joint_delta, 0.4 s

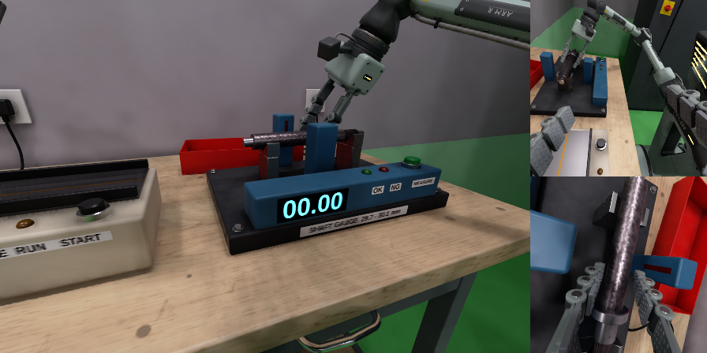R joints 140 61 -112 94 -61 81 -60, 568 -274 89, 37 33 -87, 92 0 39, 40. L joints 90 45 -30 90 -39 90 0, 428 120 266, -16 -93 -32, -92 2 39, 116. Torso joints 205. Camera 156 -31 175, 88 -31 -36, -33 -94 0

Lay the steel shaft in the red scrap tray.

R500500500499500500500460 L500500500499500500500500
